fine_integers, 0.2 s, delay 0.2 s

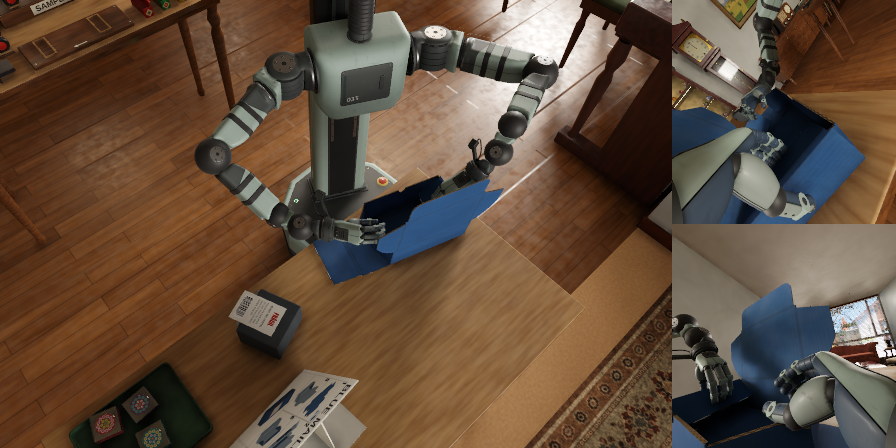R 480 -72 859, -14 95 -26, 85 25 46, 20, tips 13 24 104, 18 56 105, 4 56 105, -9 58 102. L 447 134 838, 2 -9 -100, -15 99 -9, 57, tips 13 -4 104, 18 -75 106, 3 -74 105, -10 -75 102. Base. Camera 1161 -399 2017, -52 16 -84, 28 96 1
47981,-7199,85852,-9253,-18441,-12921,1976,1268,2360,10445,1767,5586,10493,361,5605,10484,-947,5752,10194,44673,13395,83795,-2290,31215,-1453,5724,1255,-431,10447,1771,-7453,10560,301,-7377,10490,-1036,-7463,10200,0,0,0

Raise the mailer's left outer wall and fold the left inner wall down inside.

47981,-7108,85443,-9314,-18339,-12824,2064,1242,2270,10454,1764,5563,10489,364,5613,10481,-1049,5732,10203,44728,13620,83398,-2296,31236,-893,5706,1243,-371,10444,1765,-7433,10558,275,-7329,10508,-1041,-7453,10200,7,12,-1
